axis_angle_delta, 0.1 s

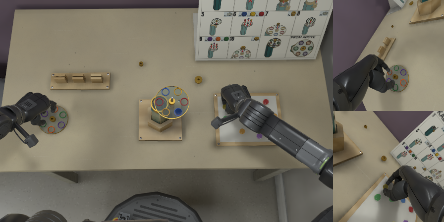R 536 -120 30, 0 -1 -100, 86 51 0, 4, tips 15 33 124, 16 60 125, 7 44 67, -10 40 59, -21 40 53. L 352 421 51, 0 1 -100, -94 33 0, 17, tips 14 -24 124, 15 -70 125, 7 -43 74, -10 -41 66, -22 -39 59. Base. Camera 139 -16 1091, 30 7 -95, 25 -97 1

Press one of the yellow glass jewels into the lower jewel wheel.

right position: 0.1 0.1 1.9; rotation: 0.32 -0.95 -0.01 0.1; gripper: 0.0; thumb: 0.1 1.4 -0.5; index: 0.1 -1.3 -0.5; middle: 0.0 0.0 -0.2; ring: 0.0 0.1 -0.2; little: 0.1 0.0 -0.1
left position: 0.0 0.0 0.0; rotation: 0.02 -0.91 -0.42 0.1; gripper: 1.7; thumb: 0.0 0.0 0.0; index: 0.0 0.0 0.0; middle: 0.0 0.0 0.0; ring: 0.0 0.0 0.0; little: 0.0 0.0 -0.1
base: 0.0 0.0 0.0
